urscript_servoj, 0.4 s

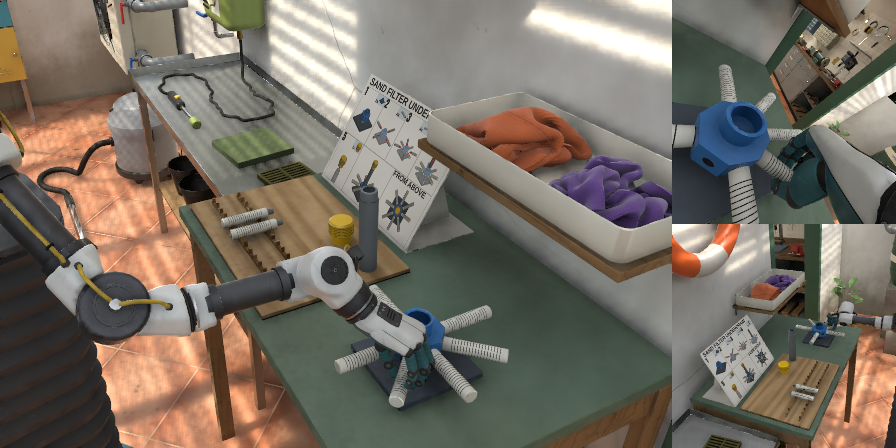R joints 13 44 70 6 -59 53, 448 -658 66, 4 -14 -99, 54 -83 13, 19, tips 15 29 124, 21 63 126, 4 63 126, -12 62 122, -28 58 109. Torso joints 430. Base. Camera -154 -1169 832, 56 64 -53, 75 -67 -1
servoj([0.2231, 0.7598, 1.2240, 0.0996, -1.0304, 0.9335])
rq_move(205)
set_thumb([0.015, 0.029, 0.124])
set_index([0.021, 0.063, 0.126])
set_middle([0.004, 0.063, 0.126])
set_ring([-0.012, 0.062, 0.122])
set_little([-0.028, 0.058, 0.109])
set_torso([0.430])
set_base([0.000, 0.000, 0.0000])

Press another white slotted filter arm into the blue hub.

servoj([0.2202, 0.7613, 1.2249, 0.1015, -1.0315, 0.9347])
rq_move(151)
set_thumb([0.015, 0.019, 0.124])
set_index([0.021, 0.074, 0.125])
set_middle([0.004, 0.075, 0.125])
set_ring([-0.012, 0.074, 0.121])
set_little([-0.028, 0.073, 0.109])
set_base([0.000, 0.000, -0.0002])
